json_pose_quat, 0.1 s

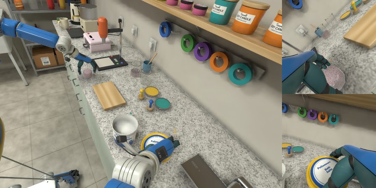R 641 -255 140, 24 49 -84, 97 -9 22, 96, tips 15 -16 121, 21 110 123, 4 109 125. L 531 453 37, 0 0 -100, -100 -1 0, 78, tips 15 0 124, 21 -93 125, 4 -93 125. Base. Camera 415 -471 638, 39 65 -65, 89 -44 10
{"right": {"position": [0.641, -0.255, 0.140], "rotation": [0.099, -0.690, -0.666, -0.267], "gripper": 0.096, "thumb": [0.015, -0.016, 0.121], "index": [0.021, 0.110, 0.123], "middle": [0.004, 0.109, 0.125]}, "left": {"position": [0.531, 0.453, 0.037], "rotation": [0.001, 0.709, -0.705, -0.002], "gripper": 0.078, "thumb": [0.015, 0.000, 0.124], "index": [0.021, -0.093, 0.125], "middle": [0.004, -0.093, 0.125]}, "base": [0.000, 0.000, 0.000]}

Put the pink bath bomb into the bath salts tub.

{"right": {"position": [0.640, -0.255, 0.140], "gripper": 0.095, "thumb": [0.013, -0.002, 0.124], "index": [0.019, 0.094, 0.127], "middle": [0.006, 0.094, 0.127]}, "left": {"position": [0.531, 0.453, 0.036], "rotation": [-0.002, 0.709, -0.705, 0.001], "thumb": [0.015, 0.000, 0.125]}}
